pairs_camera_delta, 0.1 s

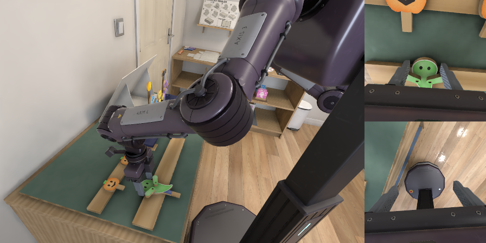R 297 -162 895, -11 82 57, 94 -10 33, 110. L -128 217 639, 9 85 53, 24 -53 81, 60. Base. Camera 1383, 11 -81 -57

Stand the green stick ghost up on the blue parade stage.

R: position x=+0 y=+0 z=+0 rotation rx=+0.0 ry=+0.0 rz=+0.1 | L: position x=+0 y=+3 z=+2 rotation rx=+0.0 ry=-0.1 rz=+0.0 | base forward=+0 left=+0 turn_left=+0.0
